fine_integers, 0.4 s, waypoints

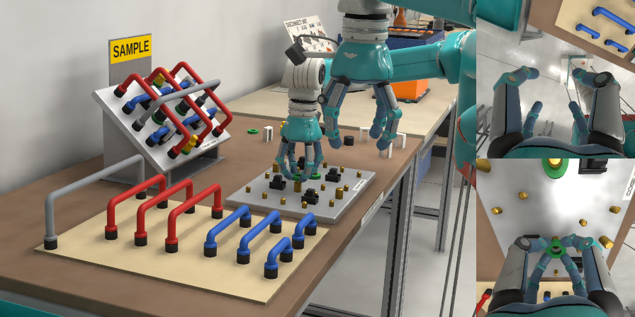R 436 -183 49, 1 0 -100, -38 93 0, 25, tips 0 -19 122, 19 0 122, 0 20 122, -19 0 122. L 398 299 255, 0 -1 -100, 71 -71 0, 70, tips 0 42 123, 41 0 123, 0 -41 123, -41 0 123. Base. Camera 543 1217 477, 1 -96 -27, -100 -2 3
43572,-18296,4871,-6023,30761,3,2513,0,-1858,12244,1950,0,12228,0,1995,12240,-1905,0,12218,39821,29921,25463,28992,11974,-64,6983,0,4176,12321,4147,0,12315,0,-4146,12316,-4146,0,12315,0,0,0

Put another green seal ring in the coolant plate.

43571,-18270,4111,-6030,30764,9,1021,0,-981,11868,694,0,11661,0,641,11647,-642,0,11646,39828,29916,25463,28991,11974,-60,6980,0,4130,12352,4212,0,12278,0,-4210,12279,-4210,0,12278,0,-1,0
